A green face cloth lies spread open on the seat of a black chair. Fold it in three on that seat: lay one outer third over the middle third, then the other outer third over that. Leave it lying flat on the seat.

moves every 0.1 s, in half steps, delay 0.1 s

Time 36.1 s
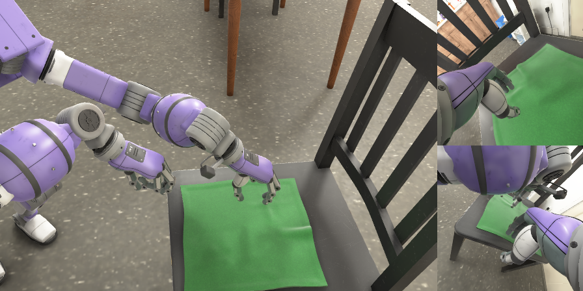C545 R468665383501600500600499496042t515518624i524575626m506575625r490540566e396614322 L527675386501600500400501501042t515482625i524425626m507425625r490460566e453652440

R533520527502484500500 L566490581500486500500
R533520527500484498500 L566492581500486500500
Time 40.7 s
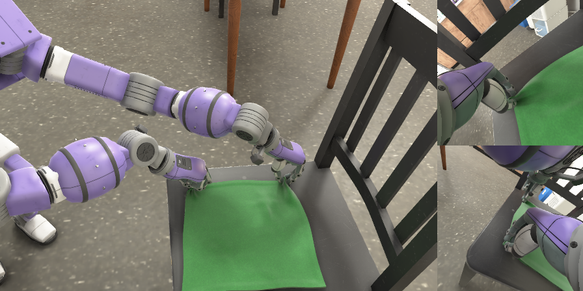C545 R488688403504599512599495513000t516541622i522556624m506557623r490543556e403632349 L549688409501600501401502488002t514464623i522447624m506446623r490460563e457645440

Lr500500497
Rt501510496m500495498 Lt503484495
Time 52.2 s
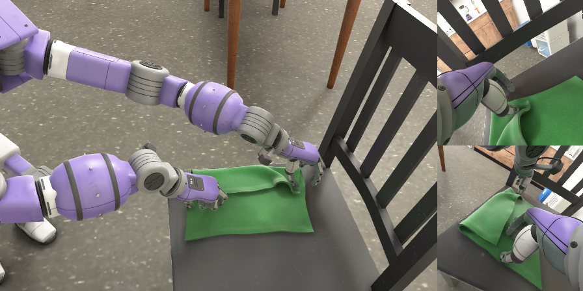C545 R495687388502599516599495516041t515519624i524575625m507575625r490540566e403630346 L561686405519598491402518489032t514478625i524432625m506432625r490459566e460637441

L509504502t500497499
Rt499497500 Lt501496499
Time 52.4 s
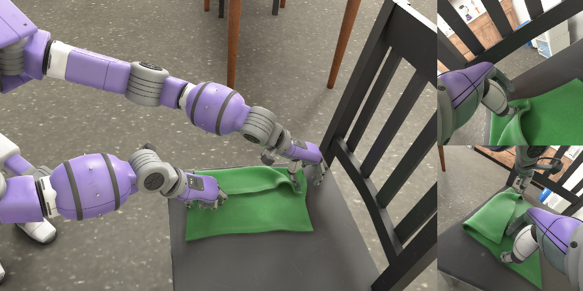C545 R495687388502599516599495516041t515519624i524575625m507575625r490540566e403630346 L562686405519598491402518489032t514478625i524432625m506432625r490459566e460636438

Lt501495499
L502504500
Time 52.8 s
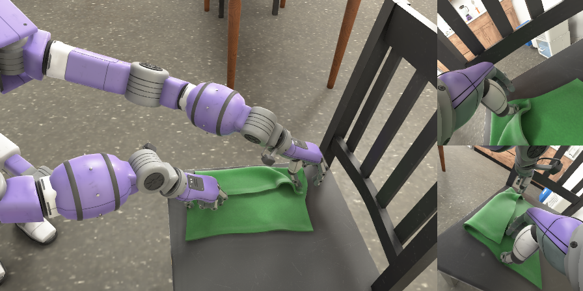C545 R495687389502599516599495516041t515519624i524575625m507575625r490540566e403630346 L562686405519598491402518489029t515476624i524432625m506432625r490459566e461636438

hold
Lt500497500
hold
L504502501500500498500
L509502502499500496500
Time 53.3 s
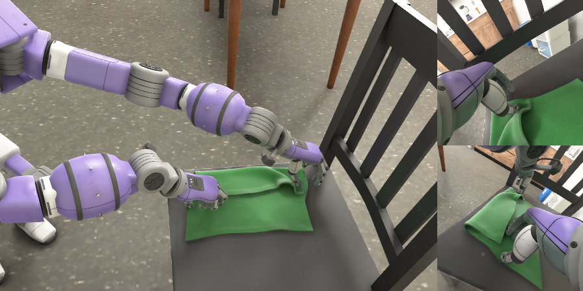C545 R495687389502599516599495516041t515519624i524575625m507575625r490540566e403630346 L562686405519598491402518489028t515474624i524432625m506432625r490459566e461636437

Rt500497500 L511502504499500494500
L513504503497500495500
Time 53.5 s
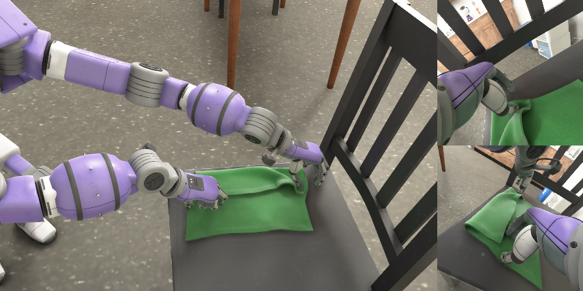C545 R495687389502599516599495516041t515519624i524575625m507575625r490540566e403630346 L563686406520597491402519489027t515474624i524432625m506432625r490459566e461635437

L511504504
L511502502498498498500t499499500
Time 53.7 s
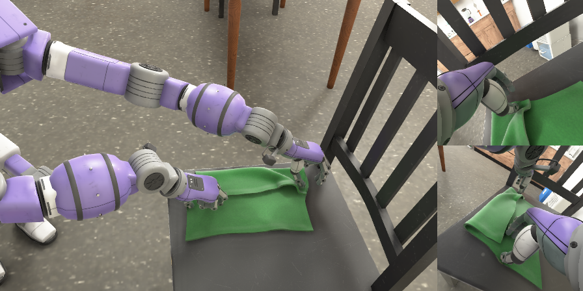C545 R495687389502599516599495516041t515518624i524575625m507575625r490540566e403630346 L564686406522597490403521489028t515474624i524432625m506432625r490459566e461635436

hold
L504504501500500498500
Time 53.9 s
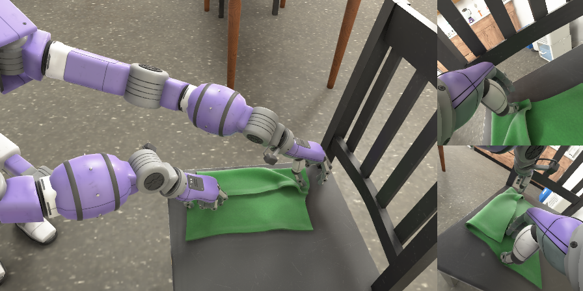C545 R495687389502599516599495516041t515518624i524575625m507575625r490540566e403630346 L565686406522597489403521489028t515474624i524432625m506432625r490459566e461634435

R500502500
L500504500
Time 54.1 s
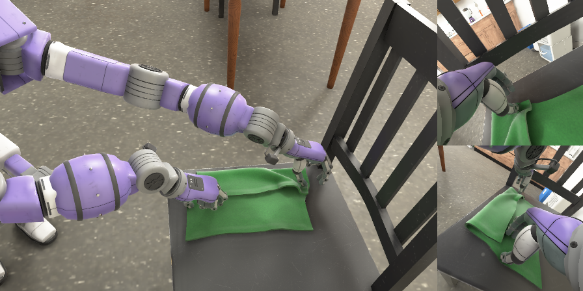C545 R495687389502599516599495516041t515518624i524575625m507575625r490540566e403630346 L566686406523597489403522488028t515475625i524432625m506432625r490459566e461634434

hold
Rt500497501
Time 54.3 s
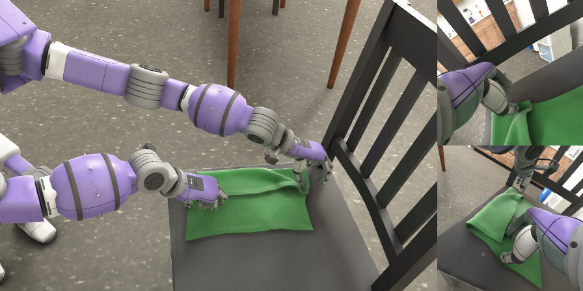C545 R495687389502599516599495516042t515518624i524575625m507575625r490540566e403630346 L566686406523597489403522489028t515475625i524432625m506432625r490459566e461634434

L500502502i500499500m500499500
L500490502498500500500t499499500
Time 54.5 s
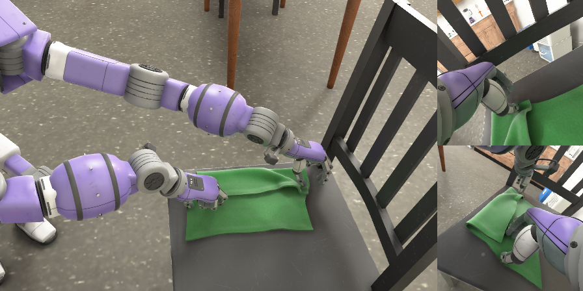C545 R495687389502599516599495516042t515518624i524575625m507575625r490540566e403630346 L566686406523597489403522488028t515475624i524432625m506432625r490459566e461635434

R498504498 L500478498t499501500i500498500m500498500
R491504498500498500500 L497466486497500503500
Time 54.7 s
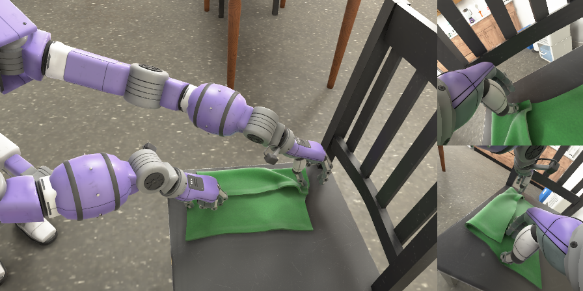C545 R495687389502599516599495516041t515518625i524575625m507575625r490540566e403630346 L565685406523597488403522488028t515474624i524431625m506431625r490459566e461635435

R489504498 L491468469493500506500t500504500i500498500m500498500
R487504499500498500500 L481480445489502507500t501504500i500498500m500498500
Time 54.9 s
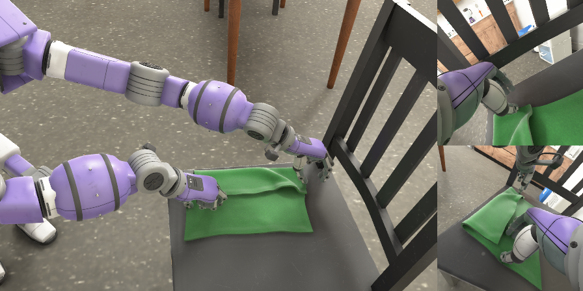C545 R494687388502599516599495516041t515519625i524575625m507575625r490540566e403630345 L565682405522597487403521488030t514475624i524430625m506430625r490459566e461634437

R487504499500496500500t499497500 L472496424490502509500i500498500m500498500
R487504499 L468504415488502509500t501503500i500498500m500498500
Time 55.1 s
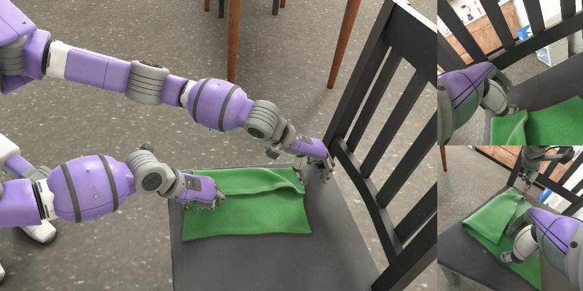C545 R493687388502599516598495517041t515519625i524575625m507575625r490540566e402630343 L563680400520597484402518488034t514477625i524429625m506429625r490459566e461633436

R489504498500498500500 L471504416488502509500i500497500m500498500
R492504500500498500500 L471506416488502509500t500503500m500497500
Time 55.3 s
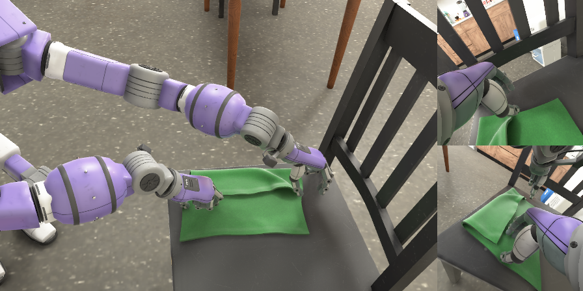C545 R492687388502599516598495518041t515519624i524575625m507575625r490540566e402630342 L560680391517597480402514488037t515479625i524428625m506427625r490459566e461634433

L472504422490502509500t500502500m500498500
L483502455493500506500
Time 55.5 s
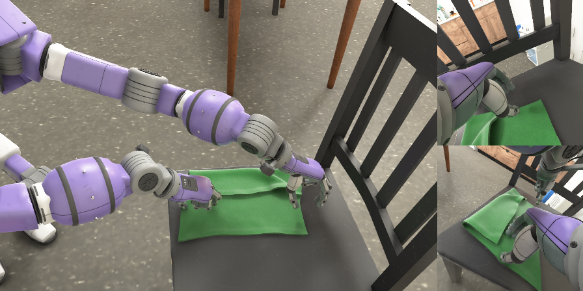C545 R491687388502599516598495518041t515519624i524575625m507575625r490540566e401630341 L557680382513596475401511488040t515480624i524426625m506426625r490459566e460634428

L494500483
hold
